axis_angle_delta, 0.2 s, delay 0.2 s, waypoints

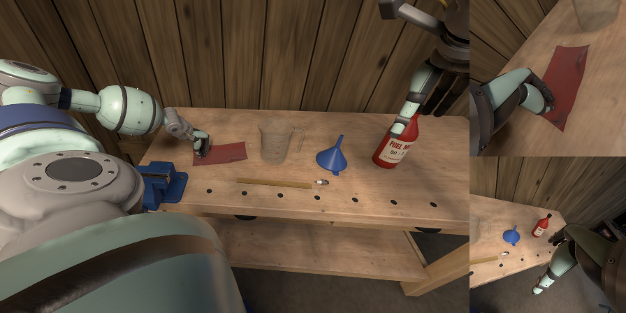R 523 101 367, 0 0 -100, 100 0 0, 96, tips 15 -12 123, 21 106 124, 4 106 125, -13 107 122. L 387 611 16, -7 -1 -100, -95 -29 7, 0, tips 15 -39 125, 23 -54 125, 6 -54 125, -10 -40 66. Camera 103 63 555, 47 57 -68, 76 -65 -1

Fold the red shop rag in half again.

right position: 0.0 0.0 0.0; rotation: -0.38 -0.91 0.18 0.1
left position: 0.0 0.1 -0.1; rotation: 0.05 1.00 -0.05 0.1; gripper: 0.4; thumb: 0.0 0.2 0.0; index: 0.1 -0.6 0.1; middle: 0.0 -0.2 0.1; ring: 0.0 0.0 0.0
